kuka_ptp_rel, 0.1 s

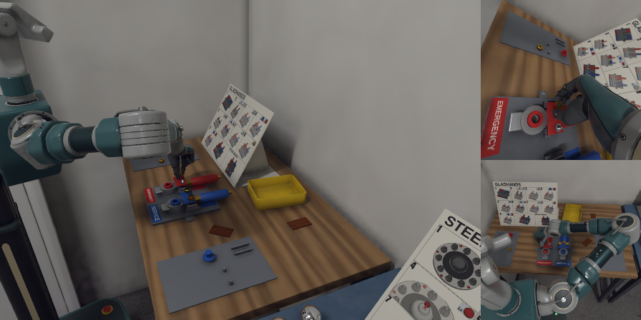R joints 118 57 -131 127 75 -33 26, 448 -100 942, 0 -1 -100, 65 76 -1, 15, tips 15 30 125, 24 59 126, 6 61 126, -10 40 66, -22 39 59. Torso joints 680. Base. Camera 51 -1087 1530, 49 74 -46, 83 -56 -1

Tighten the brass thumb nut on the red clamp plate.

PTP_REL {A1 -1.60, A2 0.07, A3 1.88, A4 0.82, A5 -3.82, A6 -2.64, A7 6.25}
GRIP(0.0)
SET_thumb({thumb_x 1.1, thumb_y 9.8, thumb_z -5.2})
SET_index({index_x -1.1, index_y -7.3, index_z -3.2})
SET_middle({middle_x 0.1, middle_y -6.1, middle_z -3.0})
SET_ring({ring_x 0.0, ring_y -1.0, ring_z -1.0})
